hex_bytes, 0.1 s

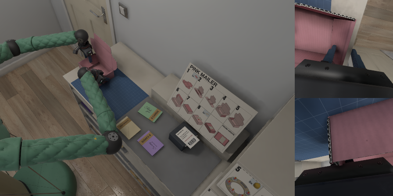R -279 1226 990, 51 75 43, -65 0 76, 9. L -426 1199 1151, 0 100 0, -66 0 75, 48. Base. Camera 1253, 0 83 56, 100 0 0

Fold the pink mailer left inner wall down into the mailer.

800800800800800800FFF7FA80B871800800800901800800800
